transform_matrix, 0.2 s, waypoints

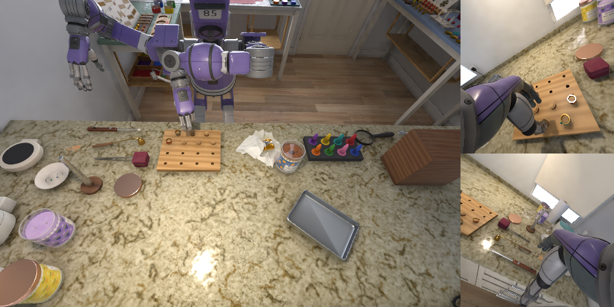R 297 -437 207, 0 0 -100, 99 -12 0, 96, tips 15 -12 123, 21 106 124, 4 106 125, -13 107 122. L 428 -108 94, 0 1 -100, -96 -28 0, 39, tips 15 -20 124, 24 -74 125, 6 -74 125, -10 -40 66. Base. Camera 1003 16 694, -57 6 -82, 5 100 4
right matrix: 0.122 0.993 0.003 0.297 0.993 -0.122 0.002 -0.437 0.002 0.003 -1.000 0.207; gripper: 0.096; thumb: 0.015 -0.012 0.123; index: 0.021 0.106 0.124; middle: 0.004 0.106 0.125; ring: -0.013 0.107 0.122
left matrix: 0.283 -0.959 -0.002 0.428 -0.959 -0.283 0.005 -0.108 -0.006 0.001 -1.000 0.094; gripper: 0.039; thumb: 0.015 -0.020 0.124; index: 0.024 -0.074 0.125; middle: 0.006 -0.074 0.125; ring: -0.010 -0.040 0.066
base: 0.000 0.000 0.000

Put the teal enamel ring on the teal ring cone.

right matrix: 0.108 0.994 0.000 0.297 0.994 -0.108 0.003 -0.437 0.003 0.000 -1.000 0.207
left matrix: 0.267 -0.964 0.004 0.424 -0.964 -0.267 -0.001 -0.147 0.002 -0.003 -1.000 0.063
